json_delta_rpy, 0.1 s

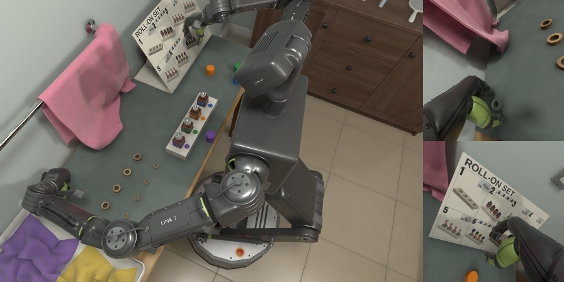R 352 -426 983, 0 1 -100, 91 -42 -1, 33, tips 15 23 124, 23 71 125, 6 71 125, -10 41 66, -21 39 60. L 621 240 810, 8 3 -100, -34 94 0, 28, tips 15 -17 124, 15 -76 125, 7 -43 74, -10 -40 66, -21 -39 60. Base. Camera 95 491 1836, 7 -49 -87, -97 -25 6

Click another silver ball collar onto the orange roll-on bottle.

{"left": {"position": {"x": -1.1, "y": -0.1, "z": 0.1}}}
